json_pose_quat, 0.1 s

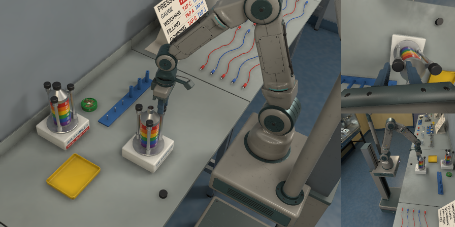R 441 93 243, 1 0 -100, -22 98 0, 35. Base. Camera -51 996 1249, 32 -63 -71, -85 -52 8
{"arm": {"position": [0.441, 0.093, 0.243], "rotation": [0.003, -0.110, 0.994, -0.001], "gripper": 0.035}, "base": [0.000, 0.000, 0.000]}

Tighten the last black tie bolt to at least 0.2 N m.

{"arm": {"position": [0.441, 0.093, 0.242], "gripper": 0.030}}
